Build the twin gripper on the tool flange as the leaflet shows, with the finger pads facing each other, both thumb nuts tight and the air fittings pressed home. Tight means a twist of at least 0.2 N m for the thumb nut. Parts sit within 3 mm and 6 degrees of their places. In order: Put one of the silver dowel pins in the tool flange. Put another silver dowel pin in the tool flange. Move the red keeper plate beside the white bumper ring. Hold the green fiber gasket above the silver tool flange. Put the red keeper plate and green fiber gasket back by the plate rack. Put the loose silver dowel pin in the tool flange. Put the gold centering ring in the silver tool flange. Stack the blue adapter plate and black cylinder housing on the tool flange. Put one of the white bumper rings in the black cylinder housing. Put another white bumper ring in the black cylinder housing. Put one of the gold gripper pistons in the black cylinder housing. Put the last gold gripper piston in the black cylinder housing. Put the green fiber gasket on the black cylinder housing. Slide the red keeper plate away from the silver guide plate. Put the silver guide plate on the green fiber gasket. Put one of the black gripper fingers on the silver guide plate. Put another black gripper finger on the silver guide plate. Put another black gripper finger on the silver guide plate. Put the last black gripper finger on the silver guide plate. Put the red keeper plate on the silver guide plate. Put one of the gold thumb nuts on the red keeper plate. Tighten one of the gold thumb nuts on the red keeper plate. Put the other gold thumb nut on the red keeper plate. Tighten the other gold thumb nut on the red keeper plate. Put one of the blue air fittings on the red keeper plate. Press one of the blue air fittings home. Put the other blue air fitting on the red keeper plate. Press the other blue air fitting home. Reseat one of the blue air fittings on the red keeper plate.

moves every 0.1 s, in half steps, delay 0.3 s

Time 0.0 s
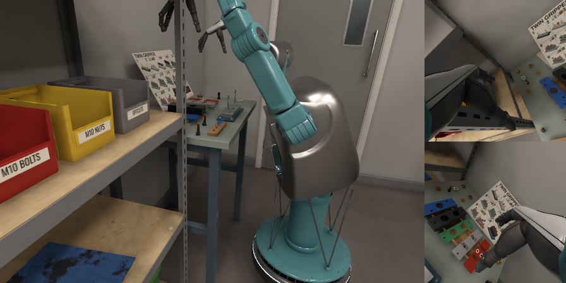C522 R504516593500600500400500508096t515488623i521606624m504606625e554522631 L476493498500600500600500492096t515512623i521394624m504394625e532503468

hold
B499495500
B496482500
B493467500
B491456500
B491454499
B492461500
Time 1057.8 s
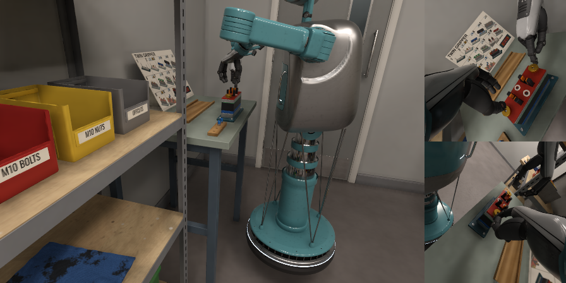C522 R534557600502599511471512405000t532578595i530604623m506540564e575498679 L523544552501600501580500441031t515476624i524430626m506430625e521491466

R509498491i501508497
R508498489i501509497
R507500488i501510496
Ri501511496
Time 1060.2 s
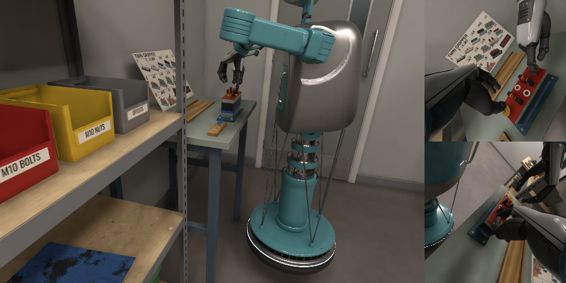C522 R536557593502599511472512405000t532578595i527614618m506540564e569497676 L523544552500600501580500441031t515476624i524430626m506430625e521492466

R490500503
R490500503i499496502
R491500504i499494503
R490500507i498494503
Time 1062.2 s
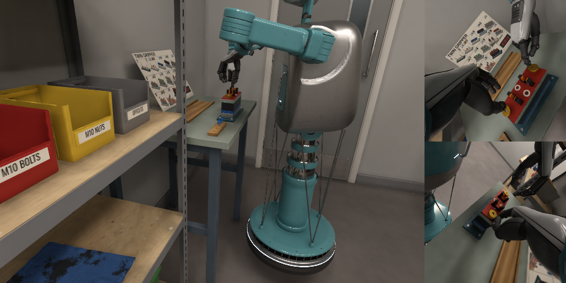C522 R530557597502599511471511405000t532578595i527603624m506540564e571498677 L523544552501600501580500441031t515476624i524430626m506430625e521492466

R510500506i504504498
R510500506i505505498
R512500506i505505498
R515500504i505505498
R519500502i505504498
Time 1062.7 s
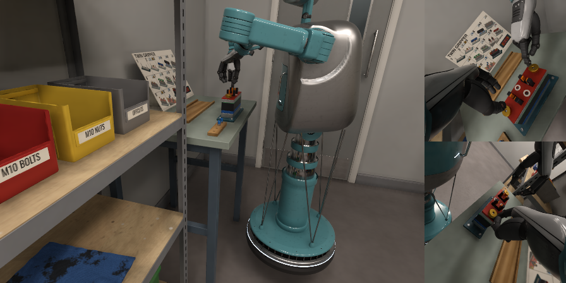C522 R531557599502599512470512405000t532578595i528606622m506540564e572498677 L523544552501600501580500441031t515476624i524430626m506430625e521492466

R520500499
R520500499i507502499
R521500497
R519500493i509504498
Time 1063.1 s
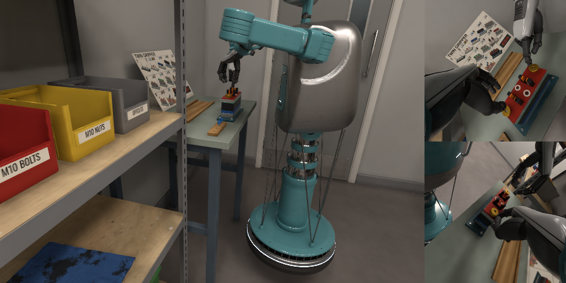C522 R532557600502599512469512406000t532578595i526610621m506540564e574498678 L523544552501600501580500441031t515476624i524430626m506430625e521492466

hold
Ri505508497
hold
Ri504509496
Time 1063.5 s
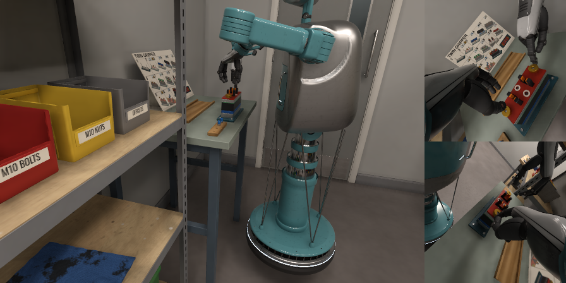C522 R535557600502599512470512405000t532578595i531606623m506540564e576499679 L523544552501600501580500441031t515476624i524430626m506430625e521492466

R505500493
R507500492i503509496
R511500490i503511495
R510500489
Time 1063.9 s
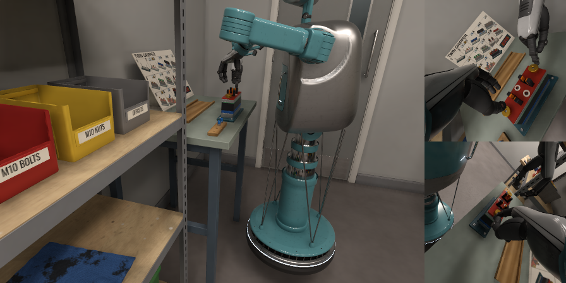C522 R535557600502599512471512405000t532578595i531606623m506540564e576499679 L523544552501600501580500441031t515476624i524430626m506430625e521492466

R509500487i502512495
R506498486
R503498488i499509497
R501500488i498507497
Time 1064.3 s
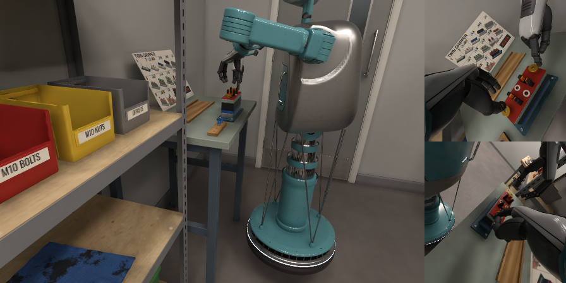C522 R537557600503599512471512405000t532578595i533607622m506540564e576499679 L523544552501600501580500441031t515476624i524430626m506430625e521492466

R501500488i497505498
R502500490i494501500
R500500491i495498501
R499500494i496493503
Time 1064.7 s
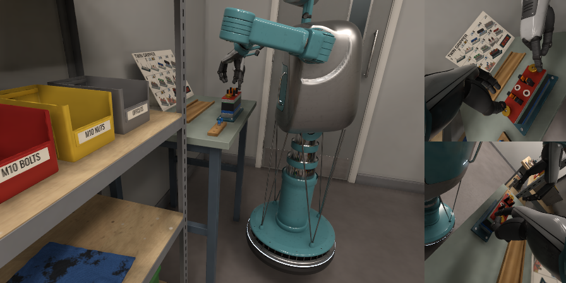C522 R538557597502599511472512405000t532578595i535618618m506540564e574498678 L523544552501600501580500441031t515476624i524430626m506430625e521492466

Ri498495502
R500500500i499496502
Ri499495502
Ri498494502
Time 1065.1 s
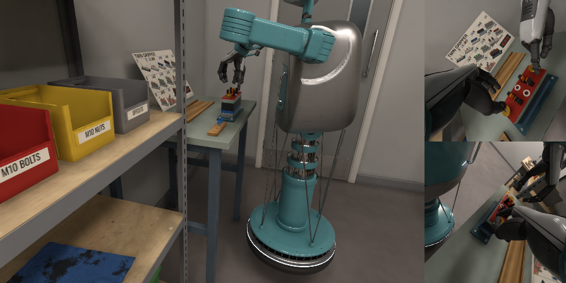C522 R538557595502599511472512405000t532578595i530617618m506540564e572498677 L523544552501600501580500441031t515476624i524430626m506430625e521492466

R496500497i498493503e496492497
R495500494
R493502495i498495503
R491502495i498494503
R488500494
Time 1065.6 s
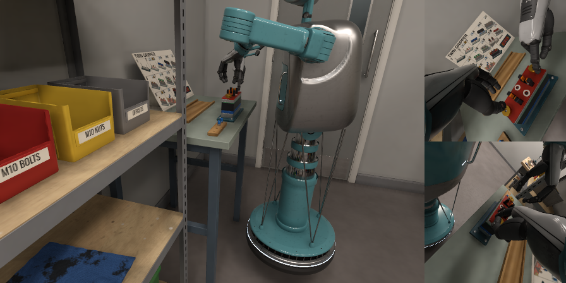C522 R538557594503599511472512405000t532578595i530612620m506540564e572498677 L523544552501600501580500441031t515476624i524430626m506430625e521491466

R487500495i497496501
R486500498
R484500499i495498501
R485500501i495498501
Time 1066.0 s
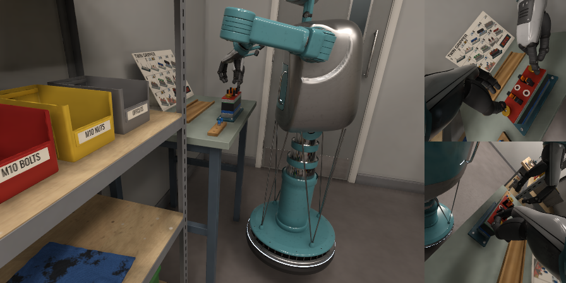C522 R536557593503599511472512405000t532578595i531608622m506540564e570497676 L523544552501600501580500441031t515476624i524430626m506430625e521491466

R487500504i495497501
Ri496497501
hold
Ri497495501
